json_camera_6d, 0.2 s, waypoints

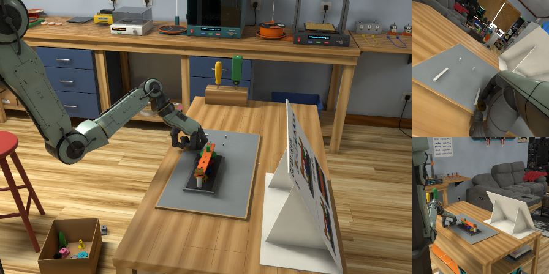R -64 49 1470, 2 88 47, 96 12 -26, 20, tips 22 29 129, 23 83 130, 8 52 89, -13 48 79. Base. Camera 740, 1 -88 -47
{"arm": {"position": [-0.064, 0.049, 1.470], "rotation": [0.289, -0.452, 0.844, 0.957, 0.122, -0.262], "gripper": 0.020, "thumb": [0.022, 0.029, 0.129], "index": [0.023, 0.083, 0.130], "middle": [0.008, 0.052, 0.089], "ring": [-0.013, 0.048, 0.079]}, "base": [0.000, 0.000, 0.000]}

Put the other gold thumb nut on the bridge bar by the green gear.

{"arm": {"position": [-0.063, 0.050, 1.470], "rotation": [0.297, -0.446, 0.844, 0.955, 0.132, -0.266], "gripper": 0.021, "thumb": [0.022, 0.029, 0.129], "index": [0.022, 0.084, 0.130], "middle": [0.008, 0.053, 0.089], "ring": [-0.013, 0.048, 0.080]}, "base": [0.000, 0.000, 0.000]}
